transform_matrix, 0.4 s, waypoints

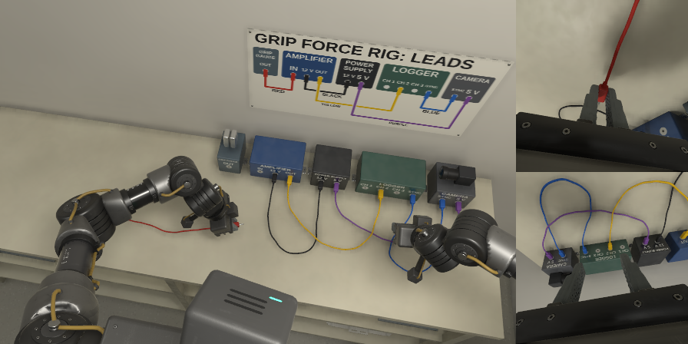R 510 -332 210, 53 6 -85, -11 99 0, 55. L 502 117 58, 9 -29 -95, 95 30 0, 13. Base. Camera 57 -42 1235, 47 9 -88, 18 -98 -1
right matrix: -0.844 -0.106 0.526 0.510 -0.090 0.994 0.056 -0.332 -0.529 0.000 -0.849 0.210; gripper: 0.055
left matrix: -0.288 0.953 0.094 0.502 0.907 0.302 -0.292 0.117 -0.306 0.001 -0.952 0.058; gripper: 0.013
base: 0.000 0.000 0.000

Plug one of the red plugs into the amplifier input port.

left matrix: -0.668 0.712 0.217 0.564 0.678 0.702 -0.219 0.103 -0.309 0.001 -0.951 0.069; gripper: 0.009
